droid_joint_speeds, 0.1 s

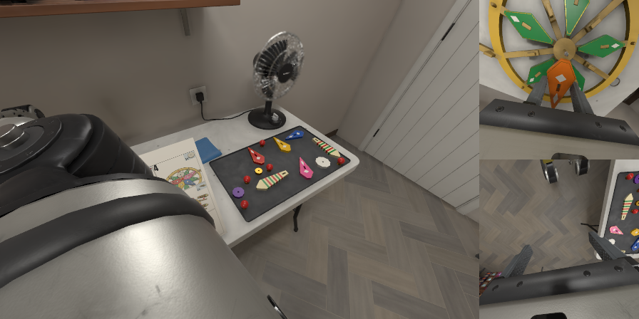R joints 104 32 -68 101 -71 116 -104, 384 -121 1139, 0 0 -100, 0 100 0, 110. L joints 101 128 -118 50 97 -71 18, -76 741 807, -1 0 -100, -100 -9 1, 45. Torso joints 392. Base. Head 49 46. Camera 93 61 1267, 46 52 -72, 75 -66 0

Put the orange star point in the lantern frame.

[0.00, 0.00, 0.00, 0.00, 0.00, 0.00, 0.00, 0.00, 0.09, -0.04, -0.08, -0.09, -0.01, 0.02, -0.03, 0.68, 0.000, 0.000, 0.000, 0.00, 0.00, 0.00]
